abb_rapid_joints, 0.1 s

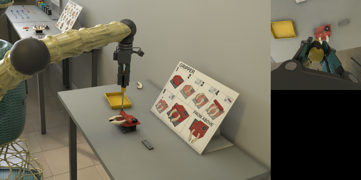R joints 136 38 64 101 -55 -89 -120, 687 -144 232, 1 0 -100, -10 -99 0, 31. Torso joints 405. Base. Camera 626 -1440 769, 8 91 -41, 100 -6 7
MoveAbsJ [136.0,38.0,63.8,100.8,-55.2,-88.8,-120.1], vmax, fine, tool0;
g_MoveTo 30.6;
Set_torso [404.7];
Set_base [0.0,0.0,0.0];

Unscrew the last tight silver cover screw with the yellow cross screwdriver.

MoveAbsJ [135.9,37.9,63.8,100.5,-55.0,-89.0,-120.4], vmax, fine, tool0;
g_MoveTo 1.0;
Set_base [-0.1,0.1,0.0];
